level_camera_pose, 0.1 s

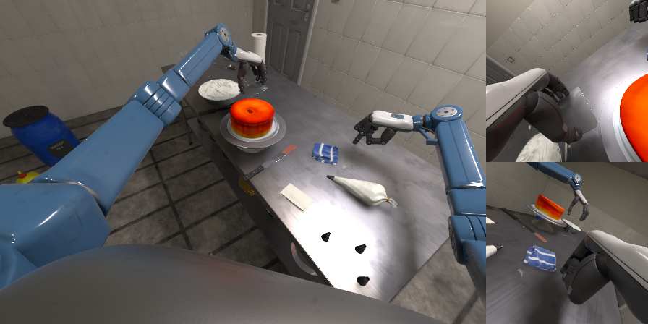R 509 580 640, -39 91 14, -74 -40 54, 0, tips 30 62 114, 24 68 177, 9 62 105, -14 57 94, -32 55 85. L 49 466 929, 14 99 8, -84 16 -51, 97, tips 21 -7 177, 30 -123 178, 6 -127 178, -18 -120 173, -39 -123 155. Camera 656, 0 75 66, 100 0 0
R627645410461591514426460554000t500500500i500500500m500500500r500500500l500500500 L512616482514599508416516449097t500500500i500500500m500500500r500500500l500500500

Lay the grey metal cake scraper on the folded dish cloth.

L524616480513599509418516445082t501479499i499509500m500508499
